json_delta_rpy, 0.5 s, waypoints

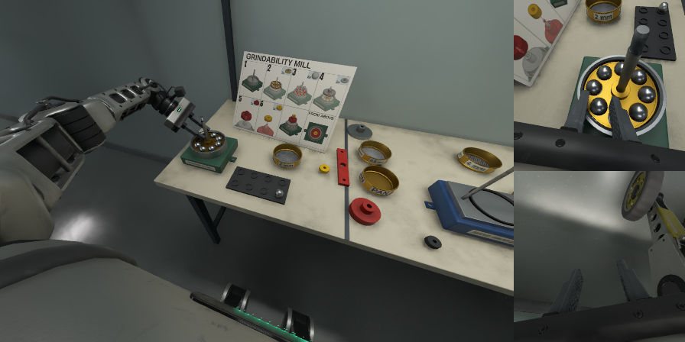R 94 -328 488, 18 11 -98, -50 87 0, 50. L 544 383 881, 15 -70 -69, -98 -1 -20, 30. Base. Camera 113 25 1272, 61 21 -76, 33 -94 0

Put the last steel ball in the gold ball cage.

{"left": {"position": {"x": -0.5, "y": 4.7, "z": 23.1}}}
